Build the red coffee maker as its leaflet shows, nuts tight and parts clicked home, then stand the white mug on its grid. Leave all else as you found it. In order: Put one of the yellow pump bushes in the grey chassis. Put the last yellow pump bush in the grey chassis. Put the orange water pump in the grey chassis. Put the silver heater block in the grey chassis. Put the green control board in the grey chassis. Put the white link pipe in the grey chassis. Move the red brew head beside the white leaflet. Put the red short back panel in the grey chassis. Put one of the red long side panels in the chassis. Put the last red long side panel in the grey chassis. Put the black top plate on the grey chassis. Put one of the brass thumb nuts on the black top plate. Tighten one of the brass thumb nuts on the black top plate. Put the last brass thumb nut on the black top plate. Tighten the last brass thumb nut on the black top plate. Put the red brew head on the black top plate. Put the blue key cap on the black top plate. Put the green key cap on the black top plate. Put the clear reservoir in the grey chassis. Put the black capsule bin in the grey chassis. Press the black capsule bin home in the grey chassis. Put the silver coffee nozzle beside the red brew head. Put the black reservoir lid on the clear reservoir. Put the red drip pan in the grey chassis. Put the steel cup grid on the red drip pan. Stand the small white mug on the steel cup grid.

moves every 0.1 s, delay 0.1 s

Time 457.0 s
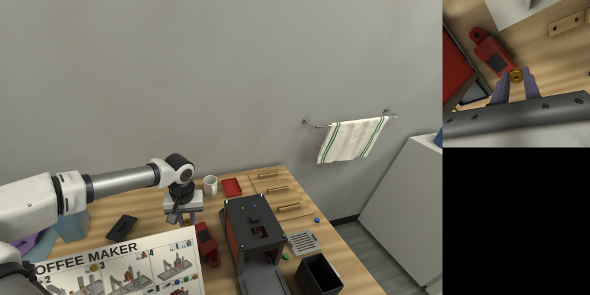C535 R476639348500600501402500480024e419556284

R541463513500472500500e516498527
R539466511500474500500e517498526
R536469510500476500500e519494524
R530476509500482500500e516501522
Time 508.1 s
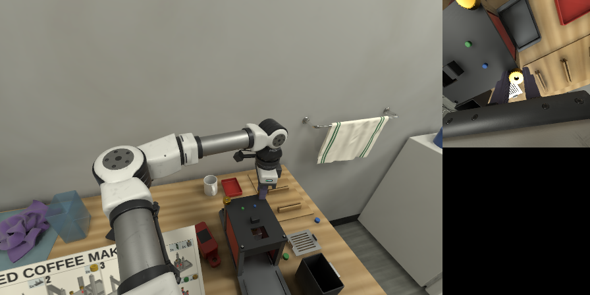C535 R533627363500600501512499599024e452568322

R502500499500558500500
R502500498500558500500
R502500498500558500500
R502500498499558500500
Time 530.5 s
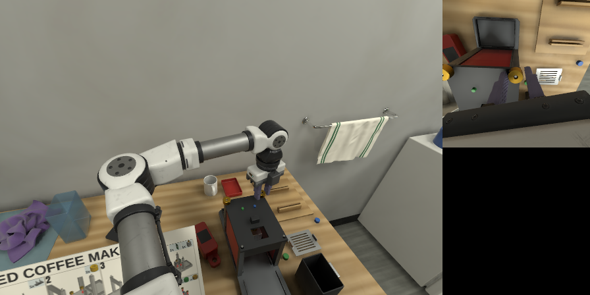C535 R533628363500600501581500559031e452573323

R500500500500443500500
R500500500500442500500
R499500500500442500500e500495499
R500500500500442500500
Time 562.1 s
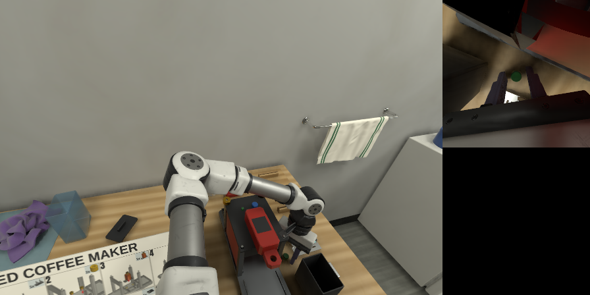C535 R553670334484597481423500564035e479579333

hold
R500500500500500500465
hold
hold
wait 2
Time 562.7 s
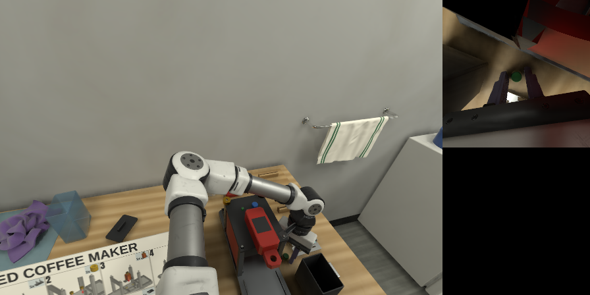C535 R553670333484597481423500564018e479579334

hold
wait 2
R500496500
R500488500
R500480500
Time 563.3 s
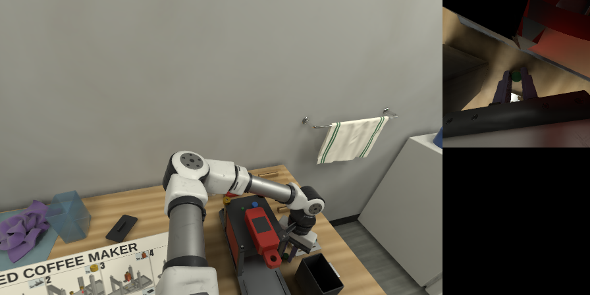C535 R553668333484597481423500564018e479578333

R500475500
R500480500
R500490500
hold
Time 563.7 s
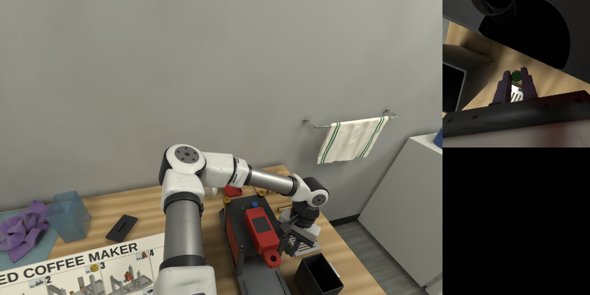C535 R553660333484597481423500564018e478573333

hold
hold
R500483500
R500464500500499500500
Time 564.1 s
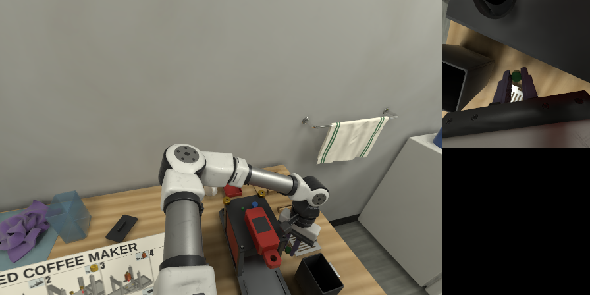C535 R553659333484597481423500564018e478573333

R500449500500496500500
R500443500500494500500
R496441502500492500500
R489442505499490500500
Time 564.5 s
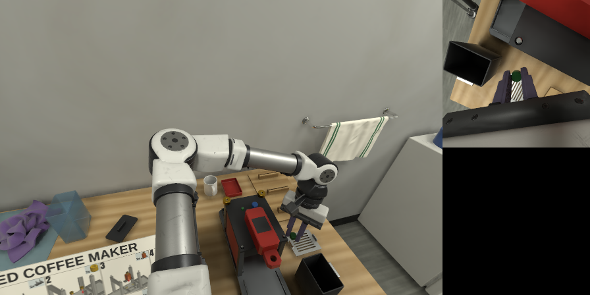C535 R553637334486597481419500559018e475563330

R477447509499489500500e474478484
R466456514500489500500e466495486
R455469519499489501500e460503485
R449481522499489501500e459501481
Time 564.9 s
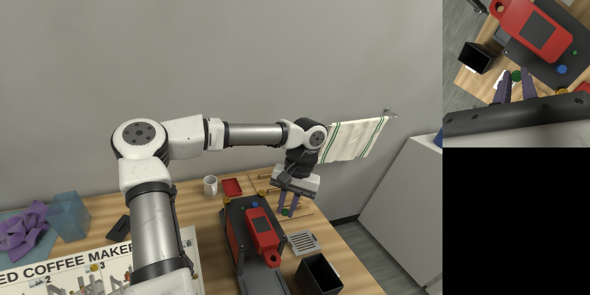C535 R541616338490597479411500545018e464554324

R449493521500489501500
R453502519500491500500
R464512515500493500500
R476520510500494501500
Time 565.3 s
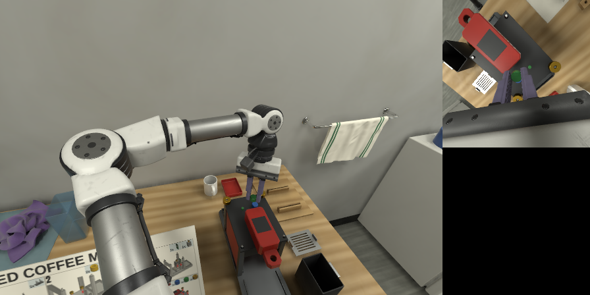C535 R520614347493597476405500531018e448555316

R488522505500496501500
R496520502
R499512500
R500504500
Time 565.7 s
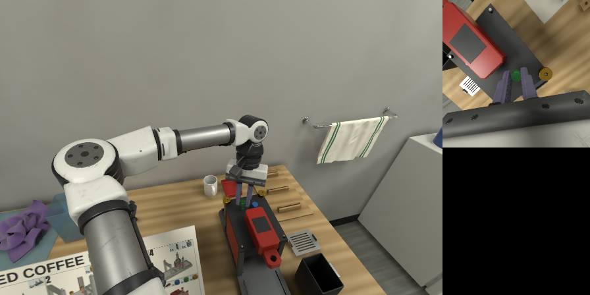C535 R515622349493597476404500527018e443559314

hold
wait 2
R501501499
R501503499
R500505499
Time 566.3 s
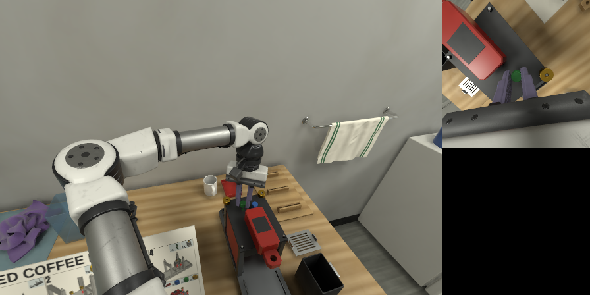C535 R516623348493597476404500527018e443559314

R500507500
R500507500
R500507500
R500507500
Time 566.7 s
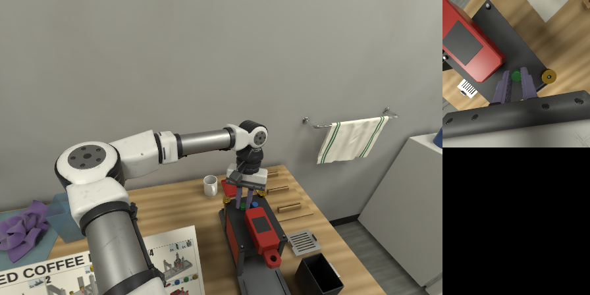C535 R516625348493597476404500527018e443561315

R500508500
R500507500
R500509500
hold
hold
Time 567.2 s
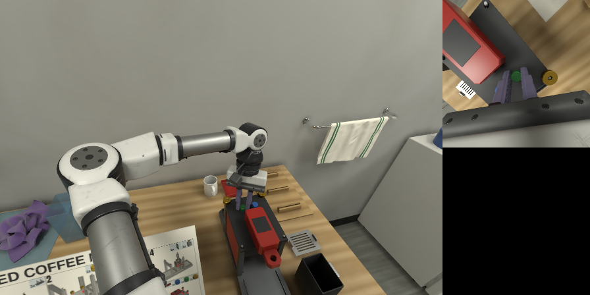C535 R516627349493597476404499527018e444562315

R500505500
R500503500
R500502500
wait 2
R500501500
R500500500
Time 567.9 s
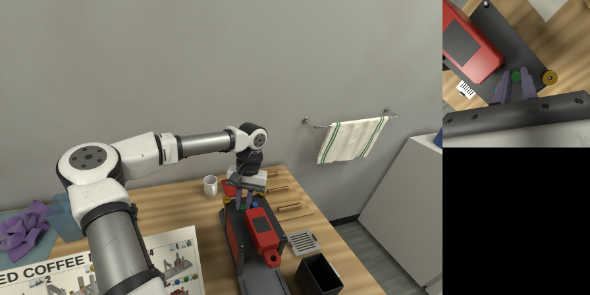C535 R516627348493597476404500527018e443561315

R500498500
R500497500
hold
hold
R500496500500500500516
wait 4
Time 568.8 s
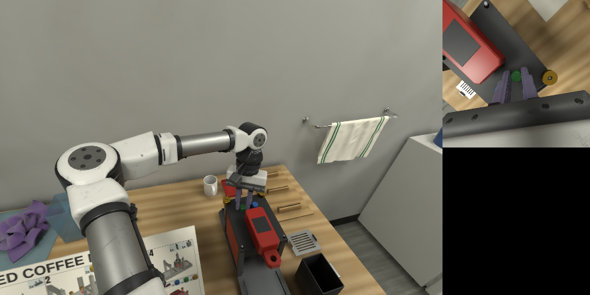C535 R516626348493597476404500527033e443561314

hold
R500496500
R500484500
R500474500
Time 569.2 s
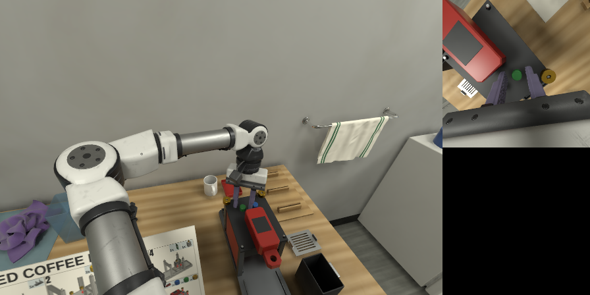C535 R516624348493597476404500527034e443560314

R500470500
R500477500
R500489500
hold
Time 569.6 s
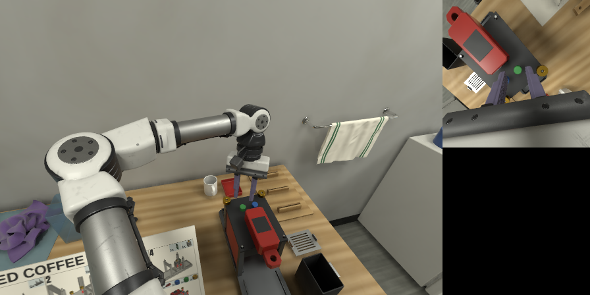C535 R516613348493597476404500527034e444555313

hold
hold
B500504500
B500512500
B500521500
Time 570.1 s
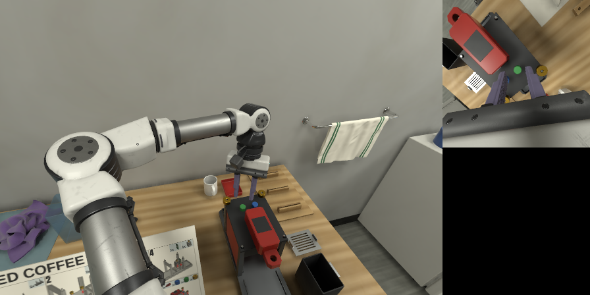C535 R515613348493597476404500527034e444555313

B500529500
B499534500
B499537500
B500536500
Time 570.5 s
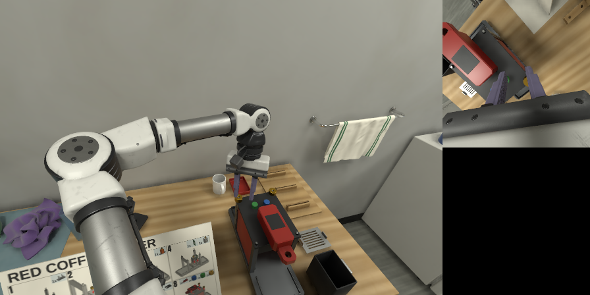C535 R516613348493597476404500527034e444555313

B500534500
B500529500
B499523500
B500514500
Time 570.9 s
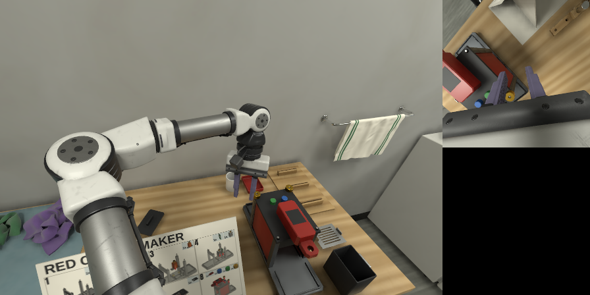C535 R516613348493597476404500527034e443555312

B500506500
hold
hold
hold
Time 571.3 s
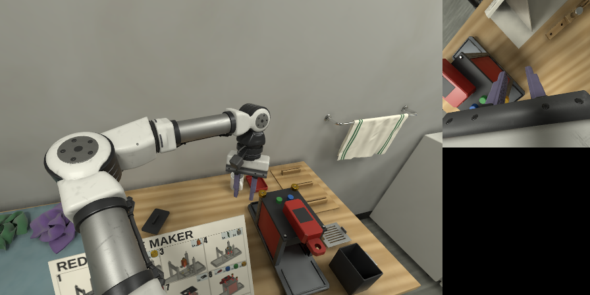C535 R516613348493597476404500527034e444555313

hold
R500500500
hold
hold
R487492502501503500540
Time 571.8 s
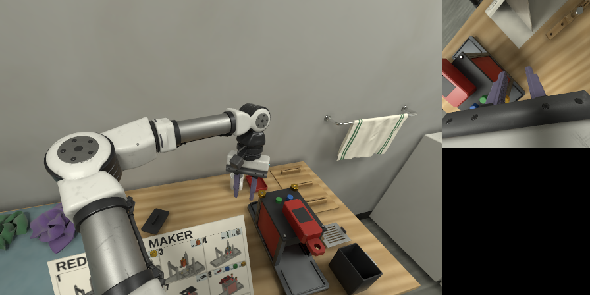C535 R516613348493597476404500527034e444555313

R473485505502506500540
R458488507502510499540
R447497508502512499540
R442503509503513499540
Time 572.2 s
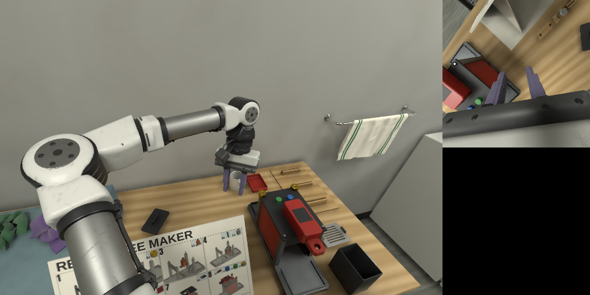C535 R502609351491597479407500537048e435554305

R441505510503514499540
R441506510503514498540
R442506509503514498500
R442506509503513498500
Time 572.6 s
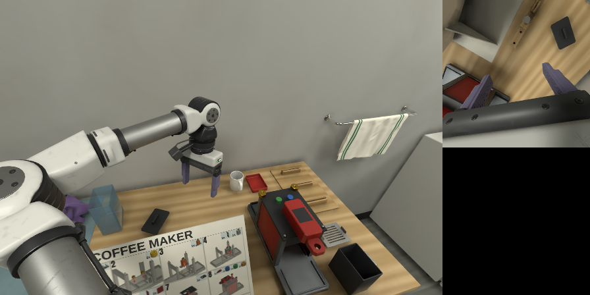C535 R476611354490598486417500555106e423559292

R442506510503513498500
R442507510503514498500
R442507510503514498500
R442506509503514498500
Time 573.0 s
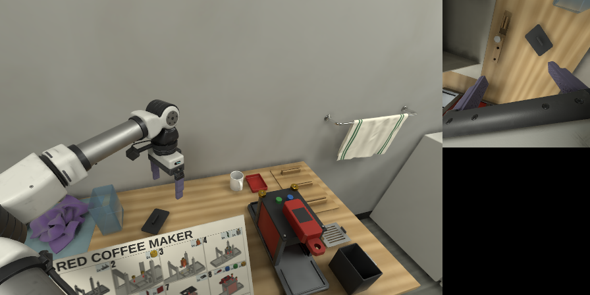C535 R454613358491599491428500569110e417563284

R442506509503514498500
R442506510502513498500
R442506510502513498500
R442506509502514498500
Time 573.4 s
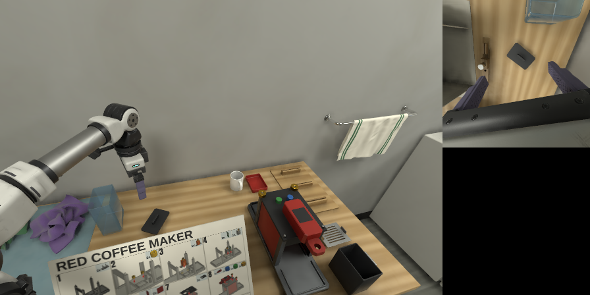C535 R429616362493600496443500582110e413568277

R443507509502514498500
R448510509502513498500
R454512508502511498500
R466516506501508498500
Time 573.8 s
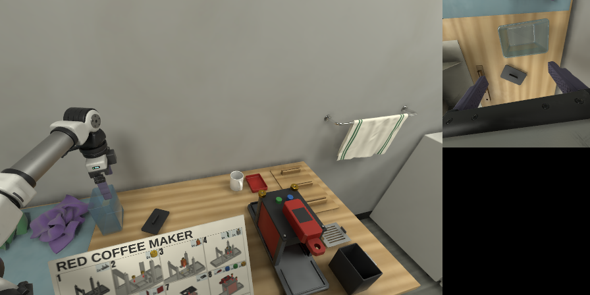C535 R402620366497600500463499593110e412573277

R479518504501506499500
R490512503
R497505501
hold
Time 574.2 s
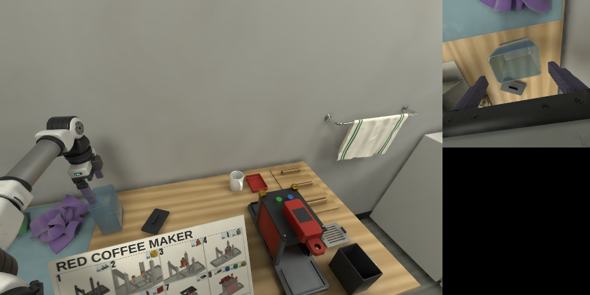C535 R393626367499600501470499595110e412576278

R501500500
hold
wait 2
R501499501
hold
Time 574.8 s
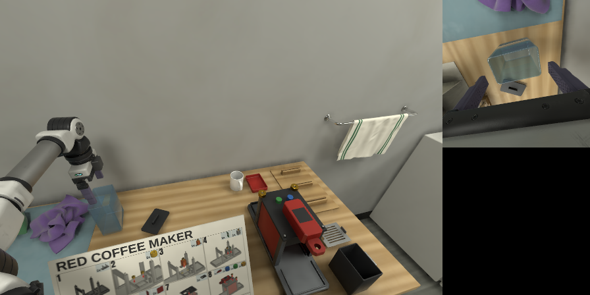C535 R393626367499600501470499595110e412576278

hold
hold
R500513499
R500526499499499500500
R501529499
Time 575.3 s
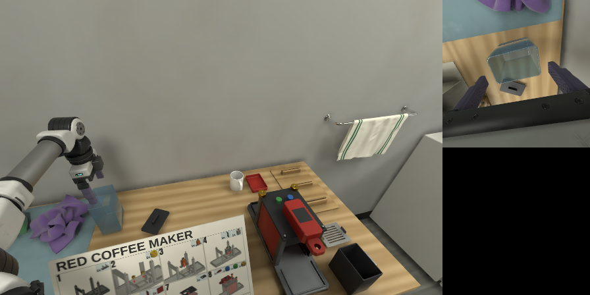C535 R394629367499600501470499595110e412578278

R501525499500499499500
R501520499
R500516499500499500500
R500509500
